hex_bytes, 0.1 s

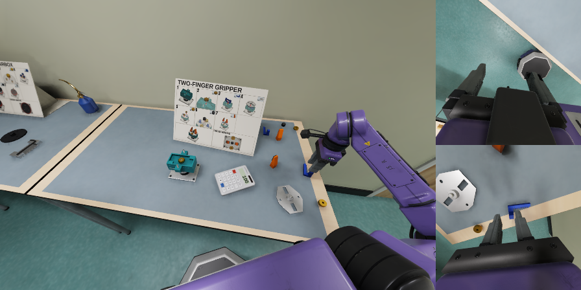R 375 479 322, -1 100 1, 32 0 95, 30. L -555 283 133, 0 100 0, 97 0 26, 94. Base. Head -15 48. Camera 1358, 0 74 67, 100 0 0

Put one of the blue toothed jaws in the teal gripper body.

7F97FF898800800800AF9800800800800800800000800800800800800
